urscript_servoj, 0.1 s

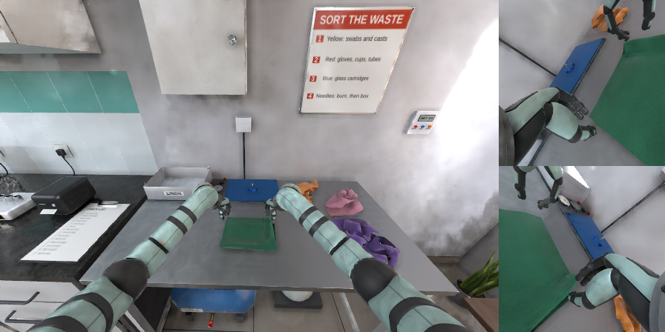R joints 56 16 -31 61 54 -77 36, 628 -76 51, -4 -1 -100, 94 34 -4, 22, tips 12 22 104, 18 57 105, 3 57 105. L joints 52 19 -25 62 55 -78 30, 633 124 49, -4 1 -100, -94 35 4, 22, tips 13 -22 105, 17 -57 105, 4 -57 106. Torso joints 334. Base. Head 2 27. Camera 111 3 599, 87 2 -50, 3 -100 0
servoj([0.9730, 0.2800, -0.5479, 1.0607, 0.9374, -1.3443, 0.6335]) # right
rq_move(186) # right
set_thumb([0.012, 0.022, 0.104]) # right
set_index([0.018, 0.057, 0.105]) # right
set_middle([0.003, 0.057, 0.105]) # right
servoj([0.9155, 0.3254, -0.4393, 1.0866, 0.9529, -1.3617, 0.5170]) # left
rq_move(184) # left
set_thumb([0.013, -0.022, 0.105]) # left
set_index([0.017, -0.057, 0.105]) # left
set_middle([0.004, -0.057, 0.106]) # left
set_torso([0.334])
set_base([0.000, 0.000, 0.0000])
set_head([0.0262, 0.4730])

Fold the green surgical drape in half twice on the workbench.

servoj([0.9613, 0.2896, -0.5446, 1.0895, 0.9418, -1.3613, 0.6435]) # right
rq_move(185) # right
set_thumb([0.013, 0.022, 0.104]) # right
set_middle([0.004, 0.056, 0.106]) # right
servoj([0.9131, 0.3224, -0.4401, 1.1004, 0.9430, -1.3756, 0.5455]) # left
rq_move(183) # left
set_middle([0.004, -0.057, 0.105]) # left
